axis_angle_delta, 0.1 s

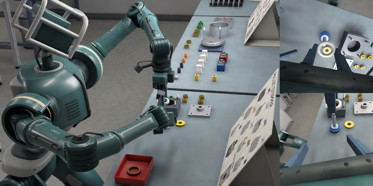R 401 25 83, -28 77 -58, 94 34 0, 105. L 402 140 118, 0 0 -100, -5 100 0, 46. Base. Camera 798 -1342 943, -28 84 -46, 96 28 -7

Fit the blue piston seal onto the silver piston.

right position: 0.1 0.4 -0.6; rotation: 0.69 0.21 -0.70 9.3
left position: 0.0 -0.6 -2.0; rotation: -0.90 -0.43 -0.13 0.3; gripper: 3.6
base: 0.0 0.0 0.0
